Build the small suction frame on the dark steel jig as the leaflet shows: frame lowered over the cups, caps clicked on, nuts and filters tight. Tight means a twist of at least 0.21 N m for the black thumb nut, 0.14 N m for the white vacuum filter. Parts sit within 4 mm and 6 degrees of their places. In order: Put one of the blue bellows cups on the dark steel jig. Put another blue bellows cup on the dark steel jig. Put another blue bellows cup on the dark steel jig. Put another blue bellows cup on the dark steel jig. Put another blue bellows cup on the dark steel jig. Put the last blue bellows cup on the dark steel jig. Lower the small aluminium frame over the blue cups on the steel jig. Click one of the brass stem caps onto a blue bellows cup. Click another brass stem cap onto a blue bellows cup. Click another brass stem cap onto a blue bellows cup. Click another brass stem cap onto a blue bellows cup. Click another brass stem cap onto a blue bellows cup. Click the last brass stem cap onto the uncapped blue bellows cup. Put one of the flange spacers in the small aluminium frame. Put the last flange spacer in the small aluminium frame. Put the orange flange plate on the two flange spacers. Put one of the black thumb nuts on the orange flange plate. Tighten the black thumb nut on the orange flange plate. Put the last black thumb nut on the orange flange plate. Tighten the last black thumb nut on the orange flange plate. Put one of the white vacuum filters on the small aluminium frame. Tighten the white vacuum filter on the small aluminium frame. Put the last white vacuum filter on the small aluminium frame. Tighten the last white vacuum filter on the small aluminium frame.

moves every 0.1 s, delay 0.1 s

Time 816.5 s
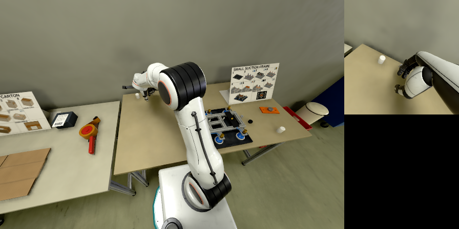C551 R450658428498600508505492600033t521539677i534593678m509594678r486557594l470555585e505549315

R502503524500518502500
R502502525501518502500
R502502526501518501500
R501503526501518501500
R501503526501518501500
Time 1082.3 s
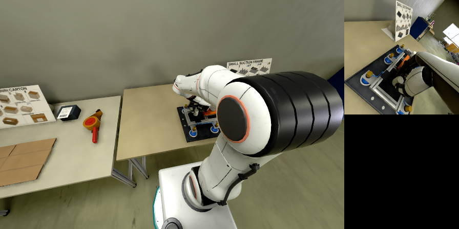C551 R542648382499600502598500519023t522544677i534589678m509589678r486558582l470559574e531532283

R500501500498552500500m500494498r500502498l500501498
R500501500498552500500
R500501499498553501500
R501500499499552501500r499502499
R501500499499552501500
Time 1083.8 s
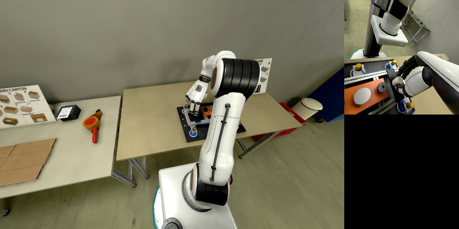C551 R542648383501600499444500417025t521542677i534589679m509589678r485561580l469560572e541546319

R500500499501457501500i500503500m500502500
R499500500500448500500t500498500i500503500m500503500
R499500500500446500500t500495499i500507500m500506500r500499502l500499502
R500500499500447499500i500505500l501497504
R501499499500446499500t500497500r500497509l501497508
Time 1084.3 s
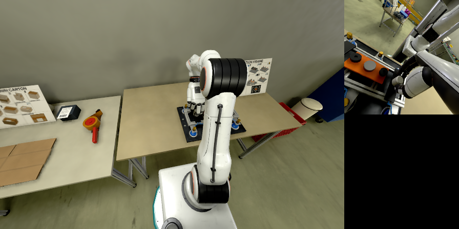C551 R542649382499600501521501402035t522538677i534595678m509594678r485560581l469559573e534545318

R500499499500446499500r500498506l501499504
R500499499500447499500l500500502
R500499499500447499500r500500503l500500502
R500498499500447499500
R500498499501447499500r500500503l501500502
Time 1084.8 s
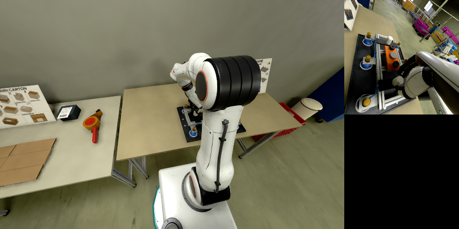C551 R542649382499600500597500476039t522536677i534596678m509596678r486558589l469556581e528535297

R500498499501448500500r500500503l501500502
R500499498501448500500r500500503l501500502
R500499498501450500500l500500502
R500499499501455500500r500500502l500499502
R501499499501459500500
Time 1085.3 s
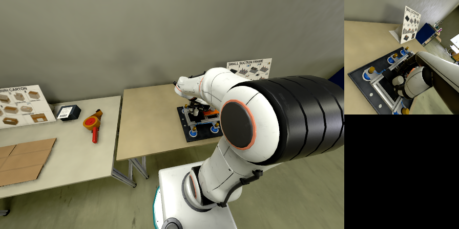C551 R542649382500600499577501564038t522536677i534596678m509596678r486558593l469556584e534531271

R501498499502465501500l501499501
R501498499502474501500
R501498500502484500500t500505500i500494500m500496500
R501499500501491500500t500506500i500493500m500495500
R501499499501495500500t499506500i500493500m500494500
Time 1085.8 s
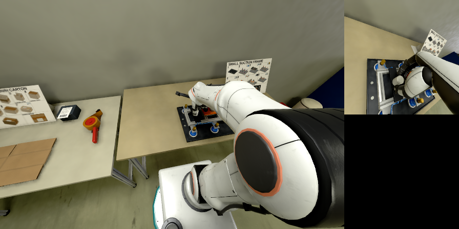C551 R542649382500600499543501590031t522540677i534592679m509593678r486557594l470555585e534531262

Rt499505500m500494500
Rt500505500i499499500m500498500
Rt500502499i499499499m500500499
Rt500505498i499494498m500496498r500500499l500500499
Rt501509497i499491498m500493498r500500496l501501497
R500499500t501513496i499489497m499491497l501501496
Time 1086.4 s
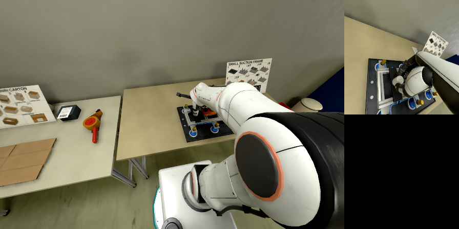C551 R542649382500600500541500591025t521544676i534590678m509590678r486557594l470555584e534531261

R500499499500504501500t501516496i498488497m499491497r500500496l501501496
R499500499500514501500t502518495m499491497r500500496l501501496
R500499500500524500500r500500496
R500499500500528499500m500491496r500501496l500501497
R500499501500533500500r500501496l500501497
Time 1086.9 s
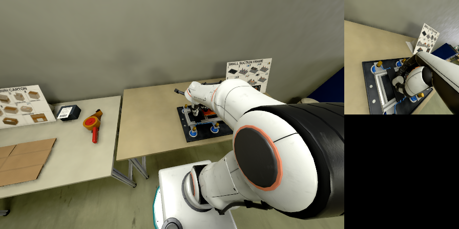C551 R542649382500600501567500574022t521545676i534589679m508589678r486558586l470557578e535531266

R500499501499541500500
R500499501499546500500m500492497r500501496l500501497
R500499501499550500500
R501499501499552500500
R500499502498552500500r499502498l500501498
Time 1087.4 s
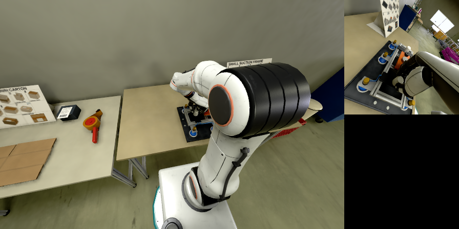C551 R542649382500600502600500505022t521545676i534588679m509588678r486559581l469559574e531532284

R500499502498552500500
R501499501499552501500
R501499501499552501500
R501499501499552501500
R502500500500553501500
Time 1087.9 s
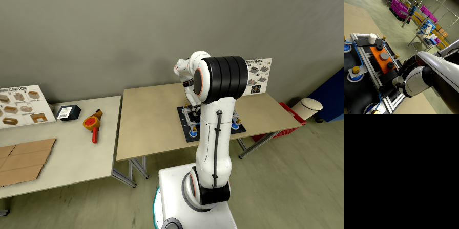C551 R542649383501600500558500419022t520545676i534588679m509588678r485560580l469560572e528541311

R502499500501552501500
R502499500500552502500
R501499500500553502500
R501499499501547502500t507518495r500501499
R500499499501532502500
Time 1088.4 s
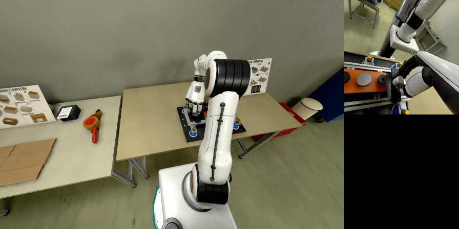C551 R542649383502600499464500407022t515546676i534587678m509590678r485560580l469560572e538547321

R499499499501517502500t513518495m499489496
Rt516518495
R498499500502502501500
Rt517518495m499488495
hold
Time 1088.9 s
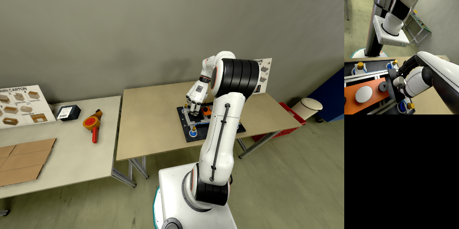C551 R543649383501600499445500416021t514545676i534585678m509591678r486561579l469560572e541546319

R498499500t513514497i498495498m499491497
Rt503505499i499498499m500497499
R497498500t499500500i500501500m500501500
Rt499499500i500501500m500501500
R499497500t499499500i500501500m500502500
R500489501t499499499i500501500m500503500
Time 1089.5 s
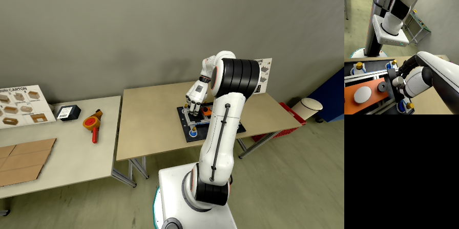C551 R542649383500600500444500417026t515543676i535588678m509592678r486561579l469560572e542546319

R500478501t499499499
R501465499t502493500i499509499m500507500r500499502l500499502
R501457497t504488501i499514500m500511500r500497509l501497508
R501454496t506484501i499518500m500515500r500498506l501498505
R500457497t504483500i499517500m500516499r500496506l501498508
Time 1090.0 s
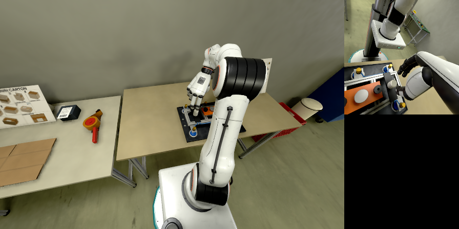C551 R542630383500600501444501417051t518531676i534602678m509605678r486558586l469557578e541542313

R499464499t503482500i500517500m500517500r500498505l501499506
R499474501t501482500i500517500m500517500r500498505
R500487501t501485500i500514500m500513500
Rm500506500r500501502l500500501
Rr500501502
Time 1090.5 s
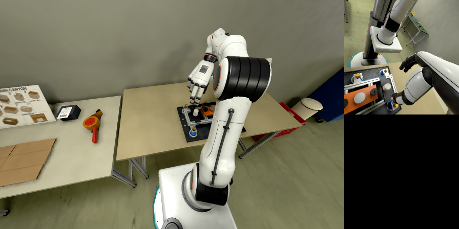C551 R542618383500600500444500417100t521506676i534627678m509628678r486556592l470556584e541541312

hold
hold
hold
hold
hold
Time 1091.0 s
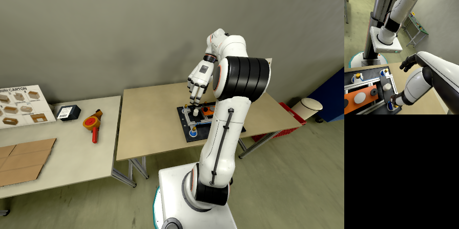C551 R542618383500600500444500417101t521505676i534627678m509628678r486557593l469556584e541542312

hold
hold
hold
hold
hold
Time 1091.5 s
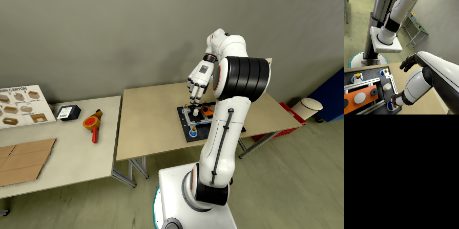C551 R542618383500600500444500417101t521505676i534627678m509628678r486557593l469556584e541542312

done
